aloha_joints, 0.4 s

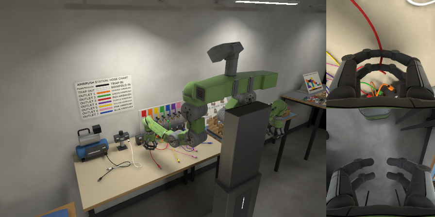R joints 102 -41 85 74 105 165 8, 17 -511 195, 0 0 -100, 100 -8 0, 25, tips 18 -21 131, 18 21 130, -18 21 131, -18 -21 131. L joints 13 -6 56 50 45 -122 -100, 515 286 69, 2 -4 -100, 63 77 -2, 0, tips 18 6 129, 18 -5 130, -18 -6 131, -18 5 130. Torso joints 832. Base. Camera -710 814 982, 81 -43 -39, -48 -88 -3
[0.231, -0.110, 0.973, 0.864, 0.782, -2.126, -1.747, 0.00, 0.018, 0.006, 0.129, 0.018, -0.005, 0.130, -0.018, -0.006, 0.131, -0.018, 0.005, 0.130, 1.775, -0.707, 1.481, 1.288, 1.834, 2.875, 0.134, 0.20, 0.018, -0.021, 0.131, 0.018, 0.021, 0.130, -0.018, 0.021, 0.131, -0.018, -0.021, 0.131, 0.832, 0.000, 0.000, 0.000]

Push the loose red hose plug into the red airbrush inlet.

[0.235, 0.158, 0.687, 0.727, 0.623, -1.910, -2.055, 0.00, 0.018, -0.010, 0.117, 0.018, 0.020, 0.109, -0.018, 0.020, 0.109, -0.018, -0.021, 0.109, 1.776, -0.706, 1.478, 1.290, 1.834, 2.874, 0.135, 0.20, 0.018, -0.021, 0.131, 0.018, 0.021, 0.130, -0.018, 0.021, 0.131, -0.018, -0.021, 0.130, 0.832, 0.000, 0.000, 0.000]
